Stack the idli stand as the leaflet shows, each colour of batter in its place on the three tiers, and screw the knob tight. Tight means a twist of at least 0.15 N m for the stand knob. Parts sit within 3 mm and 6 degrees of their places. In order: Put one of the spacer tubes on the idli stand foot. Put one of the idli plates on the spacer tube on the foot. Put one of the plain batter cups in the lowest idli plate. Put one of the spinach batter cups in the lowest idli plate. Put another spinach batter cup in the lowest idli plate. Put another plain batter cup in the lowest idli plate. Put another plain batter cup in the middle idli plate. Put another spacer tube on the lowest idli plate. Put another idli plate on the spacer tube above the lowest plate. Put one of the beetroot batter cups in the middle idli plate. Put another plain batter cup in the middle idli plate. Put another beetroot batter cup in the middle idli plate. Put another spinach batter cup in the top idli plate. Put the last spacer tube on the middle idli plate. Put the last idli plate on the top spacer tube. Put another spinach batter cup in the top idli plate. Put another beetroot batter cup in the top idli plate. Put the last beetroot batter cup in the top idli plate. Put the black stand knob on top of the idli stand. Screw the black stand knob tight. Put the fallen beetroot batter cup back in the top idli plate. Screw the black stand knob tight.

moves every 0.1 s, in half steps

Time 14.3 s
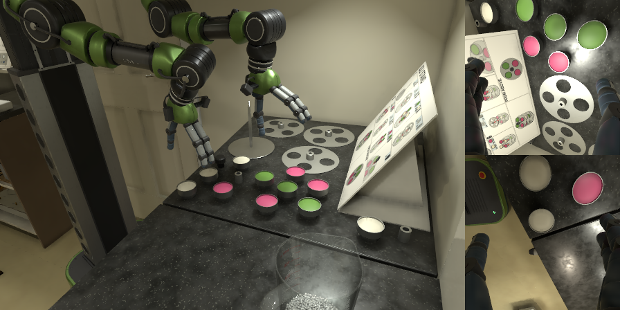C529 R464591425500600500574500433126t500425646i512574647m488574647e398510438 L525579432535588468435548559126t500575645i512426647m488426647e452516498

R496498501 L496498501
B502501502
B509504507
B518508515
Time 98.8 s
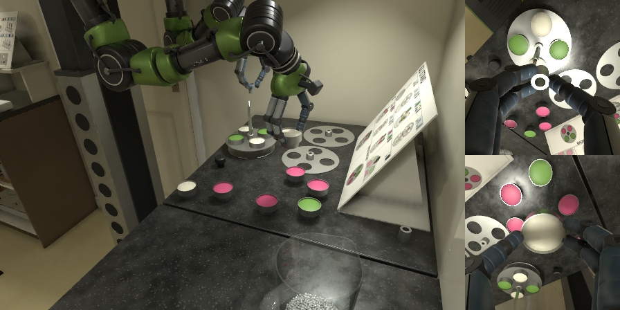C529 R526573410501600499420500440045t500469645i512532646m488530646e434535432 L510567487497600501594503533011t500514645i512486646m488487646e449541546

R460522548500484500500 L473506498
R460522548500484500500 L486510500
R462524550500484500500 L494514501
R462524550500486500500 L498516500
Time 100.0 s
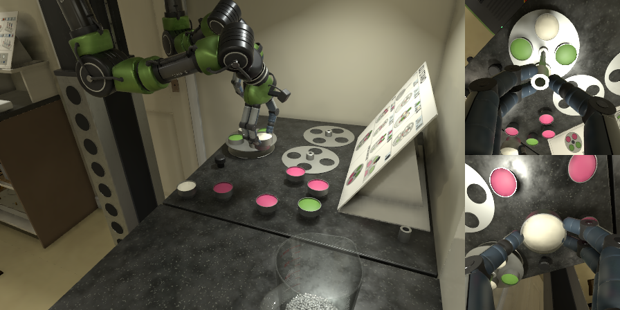C529 R512583428501600499434500425045t500469645i512532646m488530646e418540441 L507575486496600501594503533011t500514645i512486646m488487646e447541549

R491502509
hold
hold
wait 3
R500500502 Lt500492497i500511495m500505498
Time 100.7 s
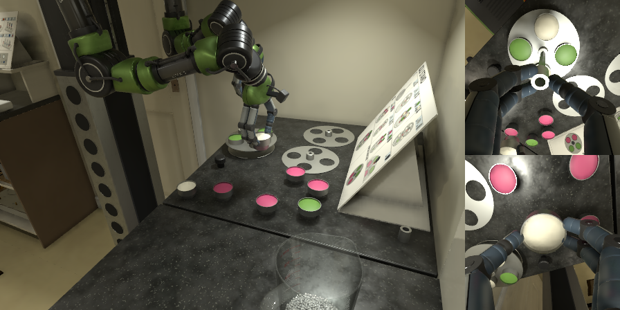C529 R511584429501600499434500425045t500469645i512532646m488530646e417540441 L507575486496600501594503533011t500514645i512486646m488487646e447541549

hold
hold
L498500500
hold
hold
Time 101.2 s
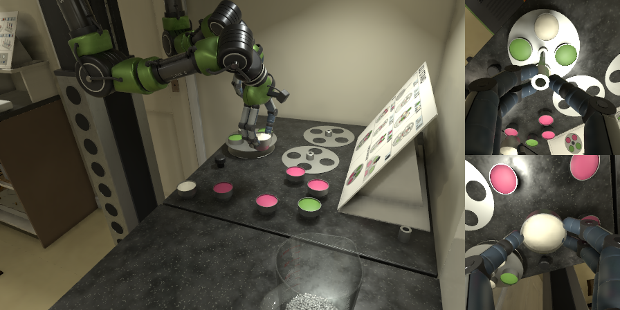C529 R512584429501600499434500425045t500469645i512532646m488530646e417540441 L507576486496600501594503533011t500514645i512486646m488487646e447541549

hold
L498500500500502498500
L498502500498502498500
L496504501497500496500
L496506501
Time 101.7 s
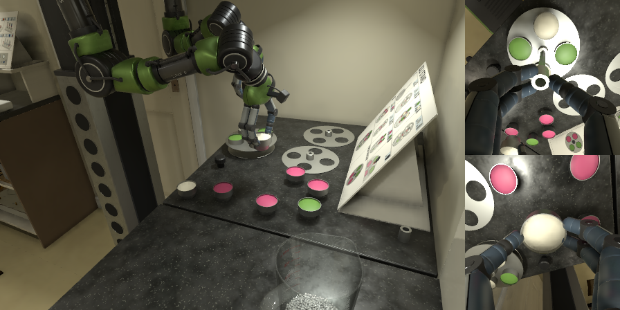C529 R512584429501600499434500425045t500469645i512532646m488530646e417540441 L507576486497600500594502533011t500514645i512486646m488487646e446541550

L496508501
L498510500
L498512500
L498512500
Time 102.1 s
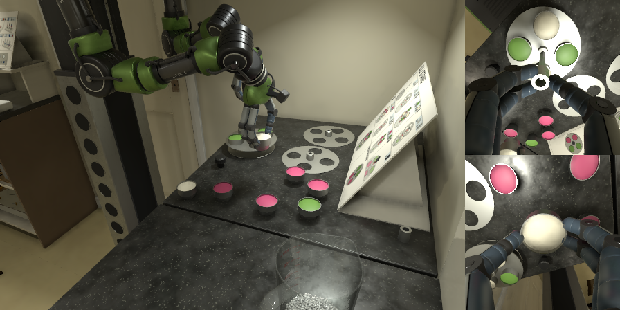C529 R512584429501600499434500425045t500469645i512532646m488530646e417540441 L507578486498600500594502533011t500514645i512486646m488487646e446541551

L498512500
L498512500
L498512500
L496512501
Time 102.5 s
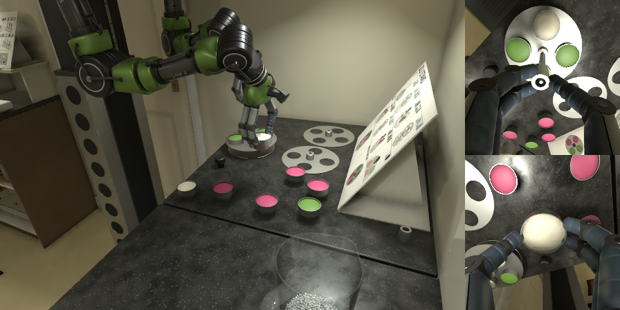C529 R512584429501600499434500425045t500469645i512532646m488530646e417540441 L507580486498600500594502533011t500514645i512487646m488487646e446541551

hold
hold
hold
Ri500490498m500492499 L498500500t500491497i500509497m500505499
hold
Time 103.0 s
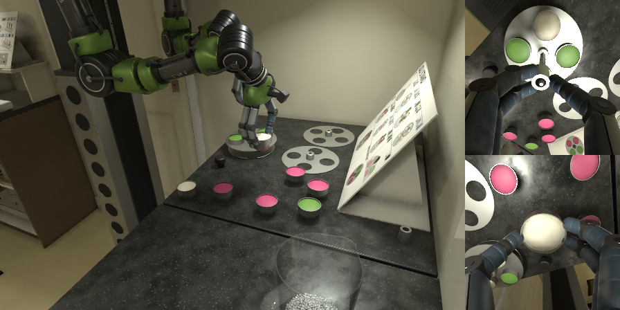C529 R512584429501600499434500425045t500469645i512532646m488530646e417540441 L507581486498600500594502533011t500515645i512487646m488487646e446541551

hold
L496512501
L496524501
L496538501
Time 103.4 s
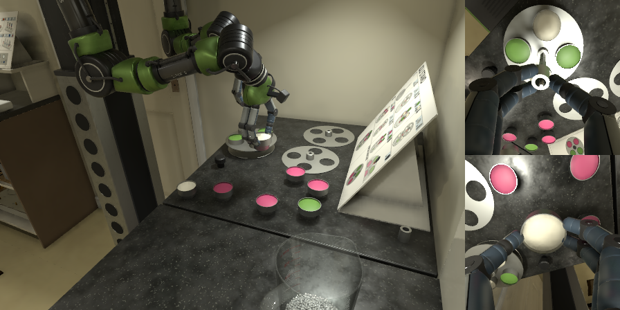C529 R512584429501600499434500425045t500469645i512532646m488530647e417540441 L507583486498600500594502533011t500515645i512487646m488487646e445541552

L494544501
L494548501
L494550501
L494552501
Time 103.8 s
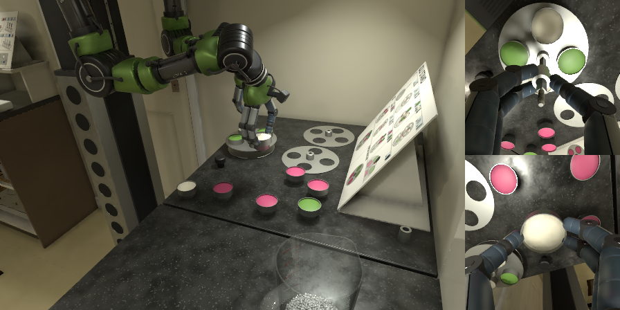C529 R512584429501600499434500425045t500469645i512532646m488530647e417540441 L507590486498600500594502533011t500515645i512487646m488488646e445541552

L494550503
L496546503
L496538503t500493498i500506498m500503499
L496524503t500498499i500502499m500501499
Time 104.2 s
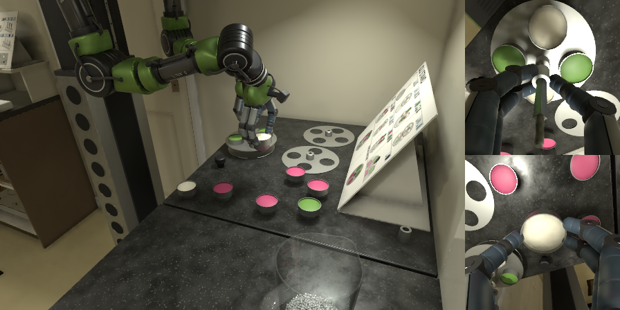C529 R512584429501600499434500425045t500469645i512532646m488530647e417540441 L507598486498600500594502533011t500515645i512487646m488488646e445541553

Lt500501500i500499500m500499500
Lt500502500i500498500m500498500
Lt500503500i500497500m500496500
R498498500 Lt500504500i500496500m500495500
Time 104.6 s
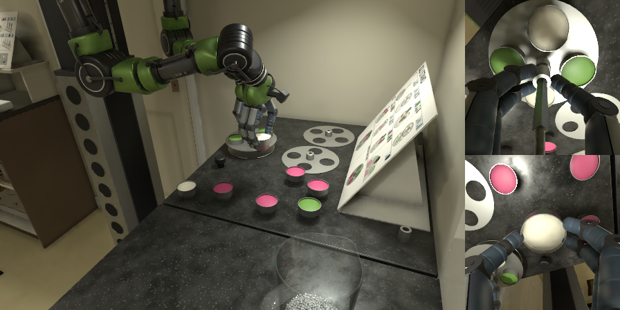C529 R512584429501600499434500425045t500469645i512532646m488530647e417540441 L507599486498600500594502533016t500518646i512485646m488486646e445541553

Lt500512499i500488500m500486500
L498500500t500511500i500488500
Li500490500
Lm500495500
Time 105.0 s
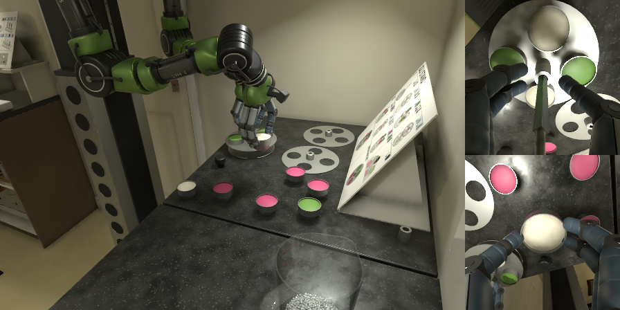C529 R512584429501600499434500425045t500469645i512532646m488530647e417540441 L507599486498600500594502533039t500529645i512474646m488473646e445541553

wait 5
L500500502
hold
hold
hold
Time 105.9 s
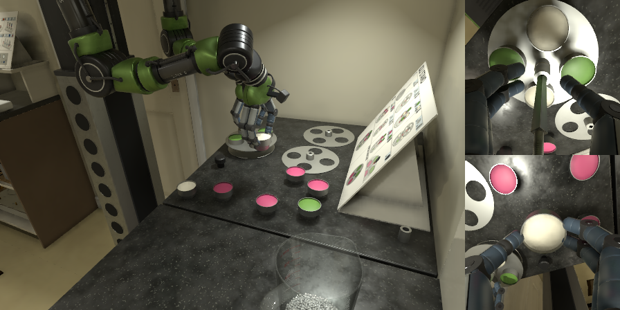C529 R512584429501600499434500425045t500469645i512532646m488530647e417540441 L507600486498600500594502533042t500530646i512471646m488471646e445541553

L501486494
L504472487500500498500
L509452477500498498500
L514440472500496498500
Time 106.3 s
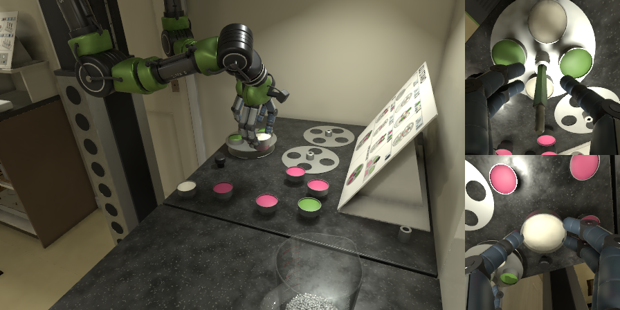C529 R512584429501600499434500425045t500469645i512532646m488530647e417540441 L508595484498600500594501534042t500530646i512471646m488471646e446541551

L535436473500492498500
L558444484500488498500
L585468502500486498500
L602494522502484498500
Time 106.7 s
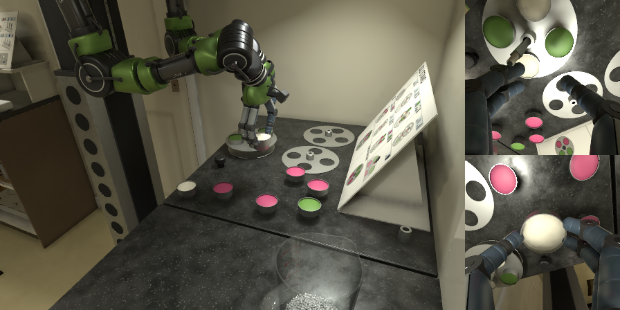C529 R512584429501600499434500425045t500469645i512532646m488530647e418540441 L518587482499600500592501539042t500530646i512471646m488471646e450541544

L614514535502484498500
L618522538500484498500
L618526536500484498500
L616526536500484498500
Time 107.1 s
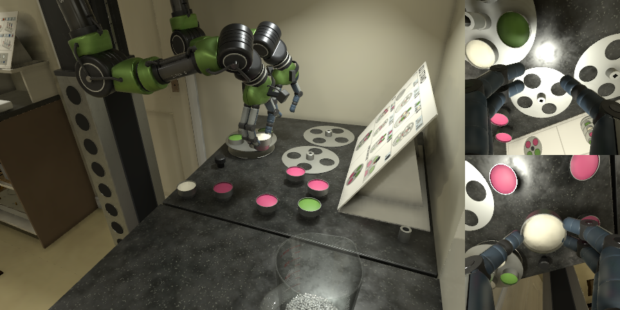C529 R512584429501600499434500425045t500469645i512532646m488530647e417540441 L538591487499600500588501548042t500530646i512471646m488471646e458541538

L618526536500484498500
L621524540500484498500
L619522542500484498500
L615524543500484498500
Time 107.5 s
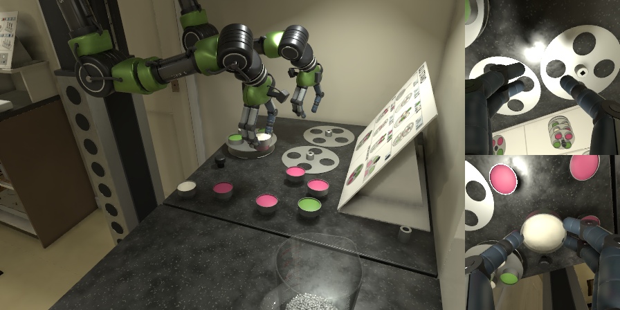C529 R512584429501600499434500425045t500469645i512532646m488530647e417540441 L558595494499600500583501556042t500530646i512471646m488471646e469538532

L606530540502484498500
L595538533502486498500
L576548526500490498500
L555556519500492498500
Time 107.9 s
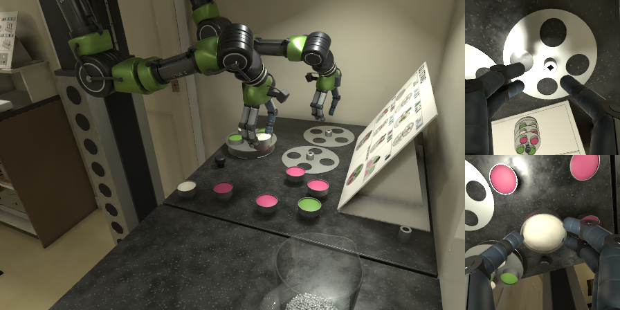C529 R512584429501600499434500425045t500469645i512532646m488530647e417540441 L573602499499600500579500562042t500530646i512471646m488471646e483534528

L530558512
L513556506
L502550502
L500546498
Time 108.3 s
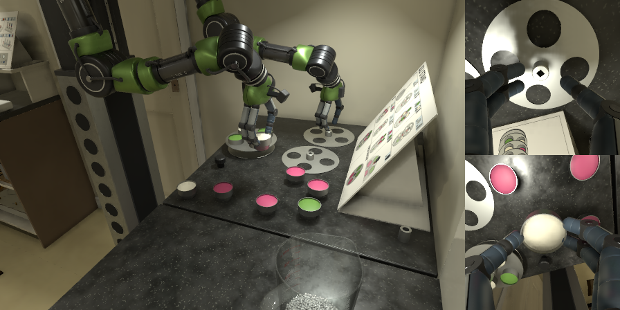C529 R512584429501600499434500425045t500469645i512532646m488530647e417540441 L577611500500600500578500563042t500530646i512471646m488471646e488531526

L498540498
L498534500500500500500
L498520500
hold
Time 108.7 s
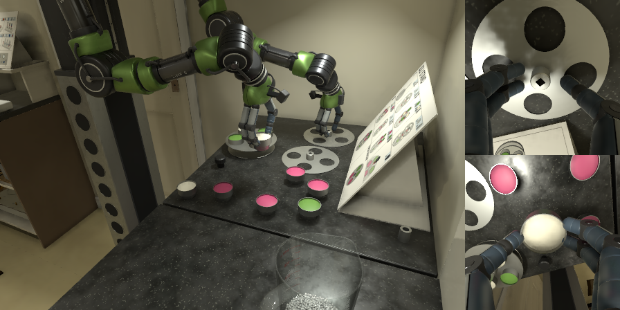C529 R512584429501600499434500425045t500469645i512532646m488530647e417540441 L577617500500600500578500563042t500530646i512471646m488471646e491529525

hold
Lt500496500i500504500m500504500
Lt500495500
Lt500495500i500504500m500504500
Lt500495500i500504500m500504500
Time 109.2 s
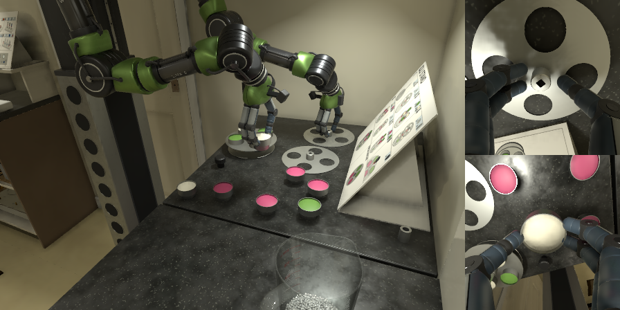C529 R512584429501600499434500425045t500469645i512532646m488530647e417540441 L576617500500600500578500563034t500526645i512475646m488474646e491529525

Lt500495500i500504500m500504500
Lt500495500i500504500m500504500
Lt500495500i500504500m500504500
Lt500495500i500504500m500504500
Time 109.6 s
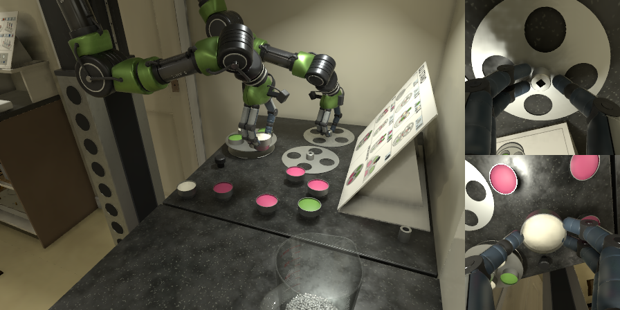C529 R512584429501600499434500425045t500469645i512532646m488530647e417540441 L576617500500600500578500563024t500520645i512479646m488479646e491529525

Lt500495500i500504500m500504500
Lt500498500i500504500m500504500
Lt500501500i500504500m500504500
Li500504500m500499500
Lt500494498i500502499m500503499
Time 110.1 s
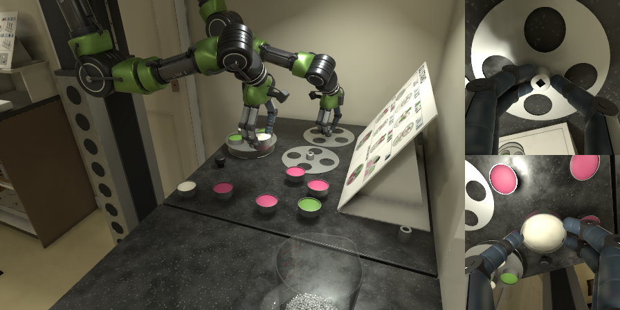C529 R512584429501600499434500425045t500469645i512532646m488530647e417540441 L576617500500600500578500563018t500518646i512484647m488482647e491529525

Lt500485494i500507497m500508497
Lt500482493i500509496m500511496
Lt500485494m500511496
L498498500t500487495i500509497m500512496
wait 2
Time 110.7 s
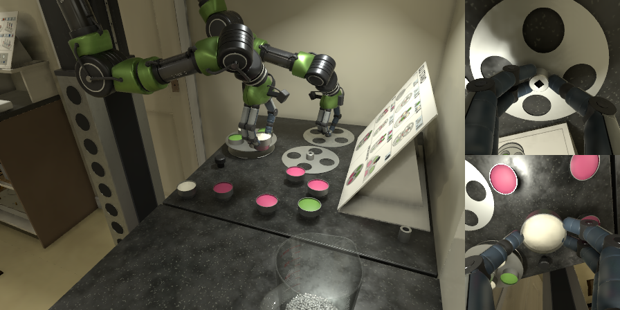C529 R512584429501600499434500425045t500469645i512532646m488530647e417540441 L576617500500600500578500563014t500514645i512485646m488482646e491529525

L496488501
L494474501
L490454499
L486438498
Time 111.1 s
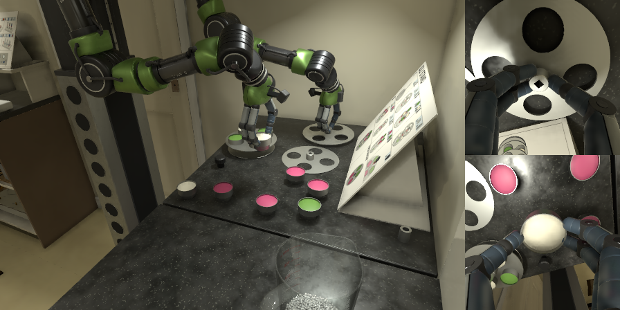C529 R512584429501600499434500425045t500469645i512532646m488530647e417540441 L576613500500600500578500563013t500514645i512485646m488482646e489530526

L479422495500502500500t500487494i500510496m500513495
L471414494500504500500t500485493i500511496m500515494
L456408492500508500500t500483492i500513495m500517493
L442408490500510502500t500482492m500518493
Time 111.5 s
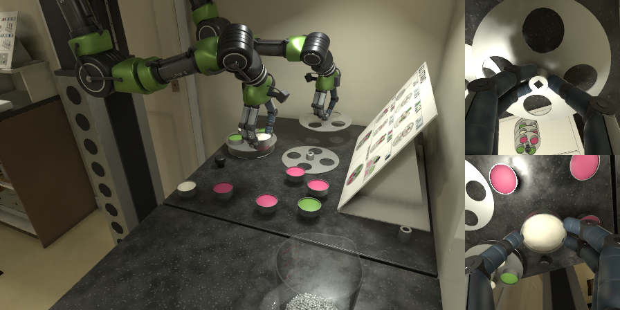C529 R512584429501600499434500425045t500469645i512532646m488530647e417540441 L571599498500600500579500561012t500514644i512486645m488482646e482534528

L430406489498512502500
L425402486498512502500
L424404488498512502500
L424408488500514502500
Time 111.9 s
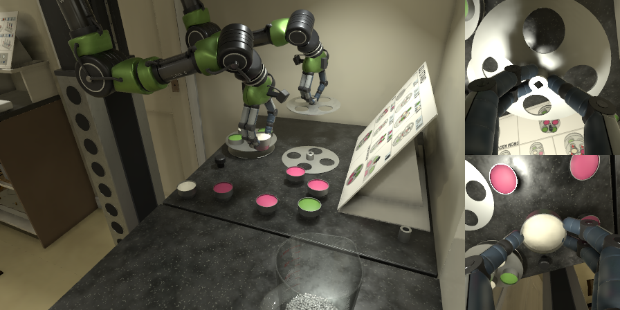C529 R512584429501600499434500425045t500469645i512532646m488530647e417540441 L559583496500600499583501555012t500513644i512487645m488482646e472538532

L419420487501514504500
L413430486500514502500
L407446485498514502500
L403460483500514502500
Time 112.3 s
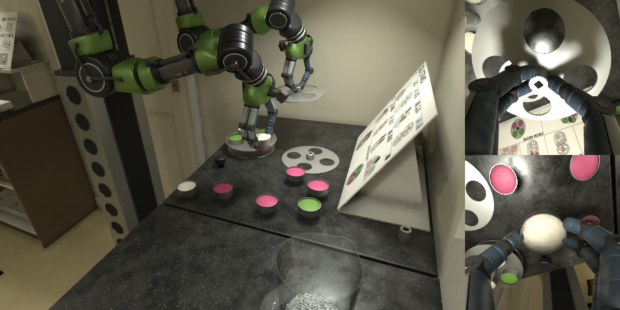C529 R512584429501600499434500425045t500469645i512532646m488530647e417540441 L545572494499600499588501548012t500513644i512487645m488482646e464540535

L401472481500514502500
L398480480500514502500
L396488480500514502500
L395494482500514502500
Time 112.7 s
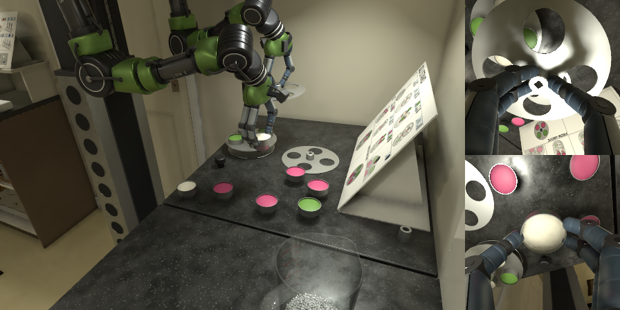C529 R512584429501600499434500425045t500469645i512532646m488530647e417540441 L528569490499600500591501541012t500513644i512487645m488482646e456541540

L397496486500514502500
L403494487498512500500i500510496m500519492
L414496488498510500500
L426498488498510500500
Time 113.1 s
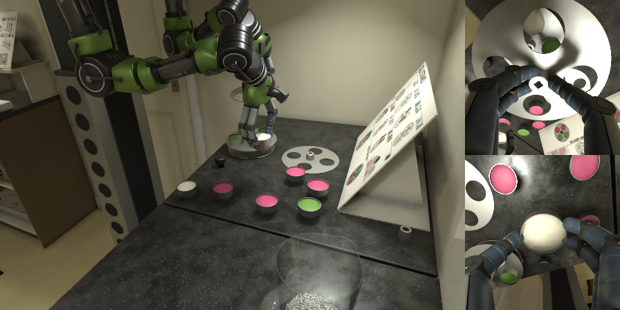C529 R512584429501600499434500425045t500469645i512532646m488530647e417540441 L513569488499600499594501535012t500513644i512487645m488482646e449541547

L446508491500508502500
L467514492
L483512496
hold
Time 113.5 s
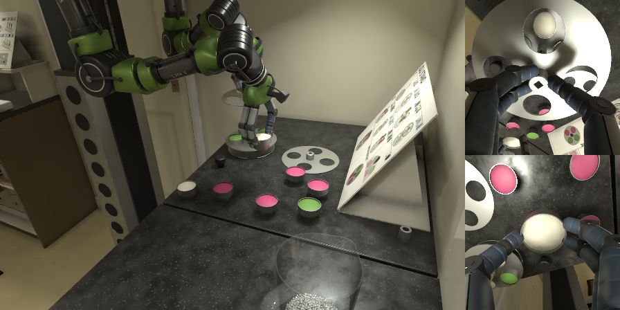C529 R512584429501600499434500425045t500469645i512532646m488530647e418540441 L508571487498600500595502532012t500513644i512487645m488482646e447541550

hold
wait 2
L498504502498500500500t500484493
L499508504496500503500
L499510504496500503500
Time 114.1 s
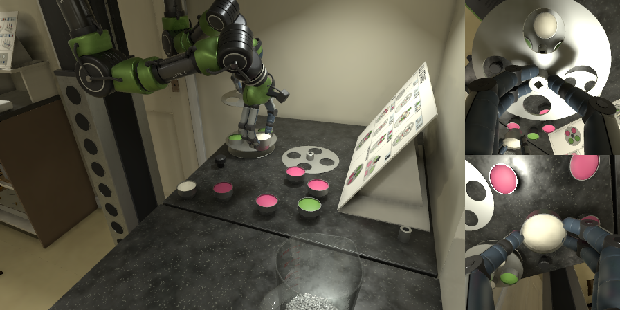C529 R512584429501600499434500425045t500469645i512532646m488530647e417540441 L507572487498600499595503532012t500513644i512487645m488482646e446541550

L501510504494500503500
L501510504
L498510502
L496512503
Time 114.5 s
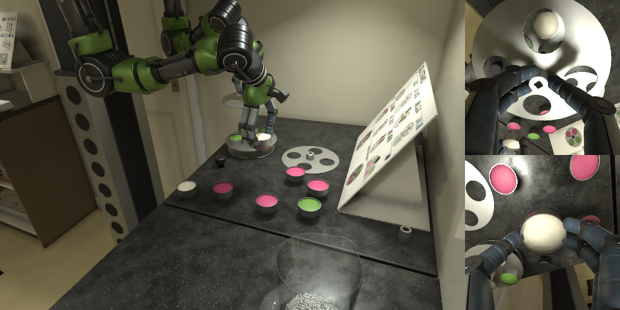C529 R512584429501600499434500425045t500469645i512532646m488530647e417540441 L508574487496600497595505532012t500513644i512487645m488482646e445541551

L496512501
L498514500
L498514500m500520491
L498514502
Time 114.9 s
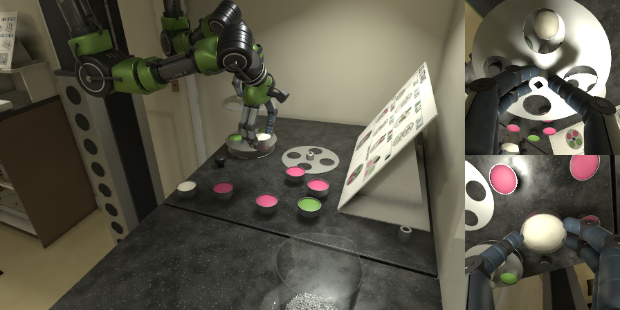C529 R512584429501600499434500425045t500469645i512532646m488530647e417540441 L508576487496600496595505532012t500513644i512487645m488482646e445541552

L498512502
L498508502
hold
hold
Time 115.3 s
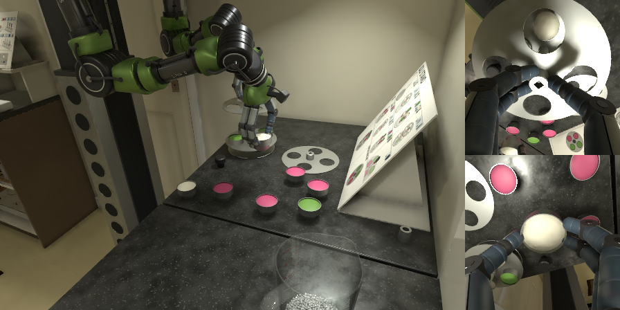C529 R512584429501600499434500425045t500469645i512532646m488530647e417540441 L508578487496600496595505532011t500513644i512487645m488482646e445541552

hold
L498502500
L498504500
L498508500
L500508500
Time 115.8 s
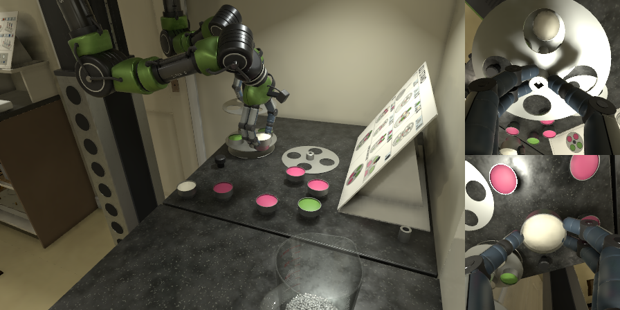C529 R512584429501600499434500425045t500469645i512532646m488530647e417540441 L508579487496600496595505532011t500513644i512487645m488482646e444541553

L498508500
L498508500
L496508501
L498508498
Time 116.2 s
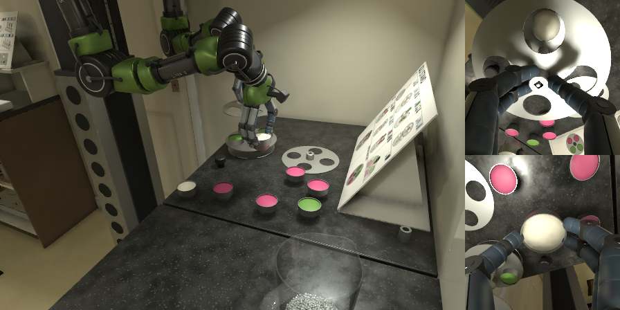C529 R512584429501600499434500425045t500469645i512532646m488530647e417540441 L508581487496600496595505532011t500513644i512487645m488482646e444541553

L498506498
hold
L498500500
hold
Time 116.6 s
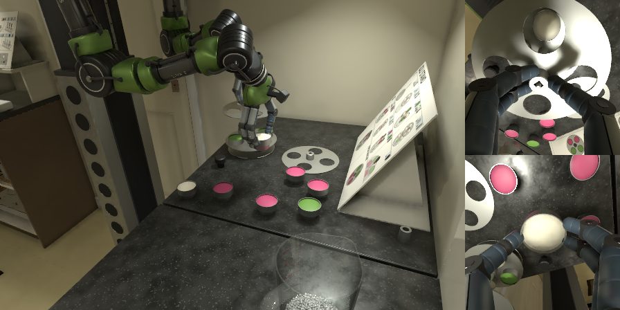C529 R512584429501600499434500425045t500469645i512532646m488530647e417540441 L508581487496600497595505532011t500513644i512487645m488482646e444541553

hold
L498508500
L498516500
L496524501
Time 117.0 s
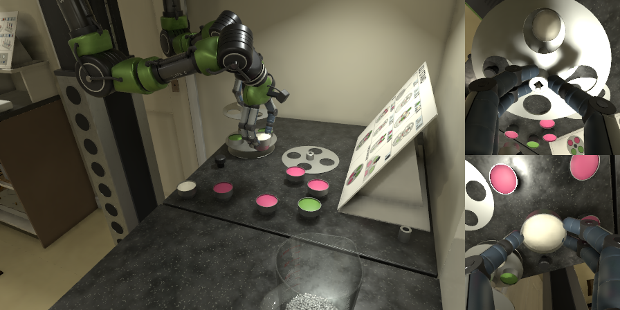C529 R512584429501600499434500425045t500469645i512532646m488530647e418540441 L508583487496600497595505532011t500513644i512487645m488482646e444541553

L496526499m500521490
L498528498498500498500
L498528500
L498530500
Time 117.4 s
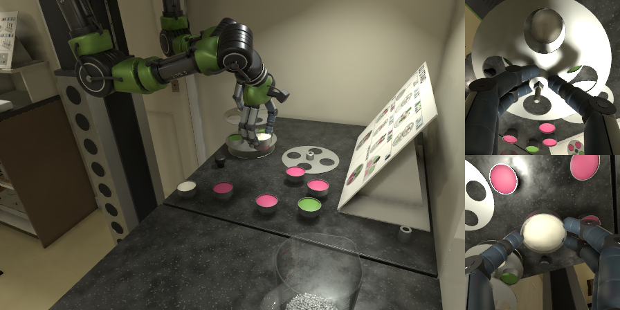C529 R512584429501600499434500425045t500469645i512532646m488530647e418540441 L508587487497600496595504532011t500514644i512488645m488483646e444541554

L496532501
L498532500
L498530502
L498528502
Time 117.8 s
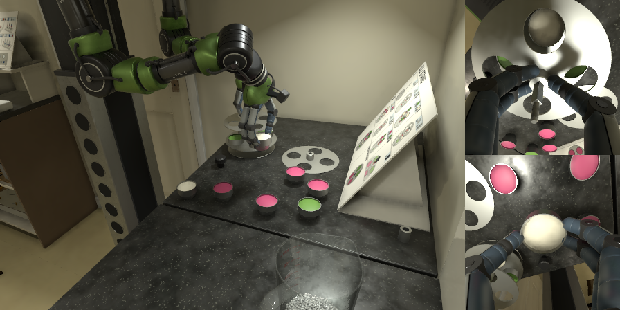C529 R512584429501600499434500425045t500469645i512532646m488530647e418540441 L508593487497600496595504532011t500514644i512488645m488483646e443541555

L498526502
hold
hold
hold
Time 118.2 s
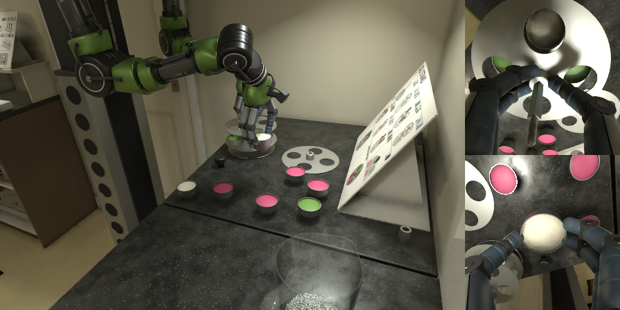C529 R512584429501600499434500425045t500469645i512532646m488530647e417540441 L508596487497600496595504532011t500514644i512488645m488483646e443541555

L498500500
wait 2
Lt500492498i500504499m500511496
Lt500501500i500501500m500501500
Lt500501500i500498500m500499500
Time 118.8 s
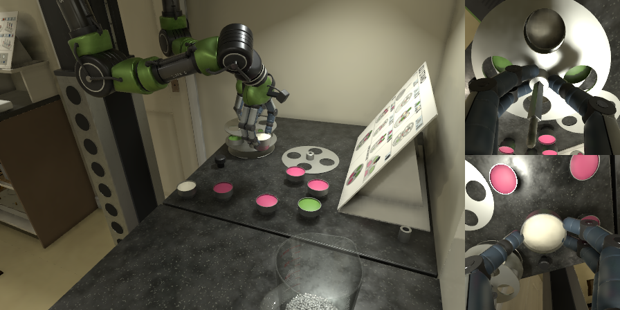C529 R512584429501600499434500425045t500469645i512532646m488530647e417540441 L508596487497600496595504532013t500514645i512487645m488482646e443541555

Lt500502500i500497500m500497500
Lt500503500i500496500m500497500
Lt500510500i500490501m500492500
Lt500513500i500484501m500489500
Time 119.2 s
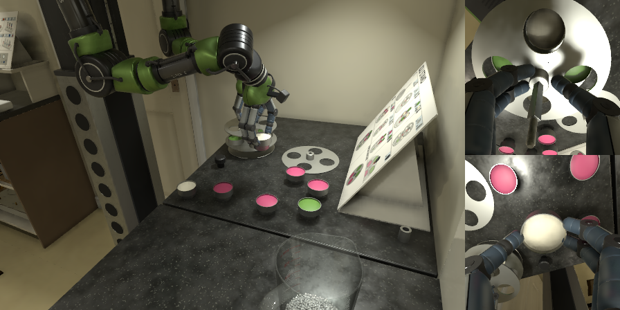C529 R512584429501600499434500425045t500469645i512532646m488530647e418540441 L508596487497600496595504532026t500521645i512481646m488476646e443541555

Lm500493500
Li500493500m500497500
hold
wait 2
L495490507502500500500
